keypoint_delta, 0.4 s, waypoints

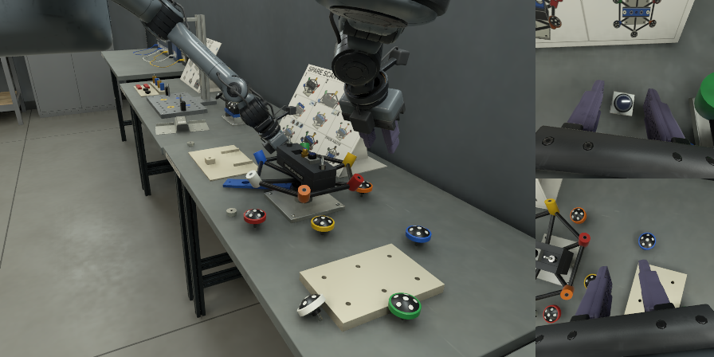R 212 265 723, 37 82 44, 76 0 -65, 36. L 86 490 1170, 61 78 15, 23 1 -97, 52. Base. Camera 531, 0 43 90, 100 0 0

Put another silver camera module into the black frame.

R500500500 L500500500488500550512500450 B500500500
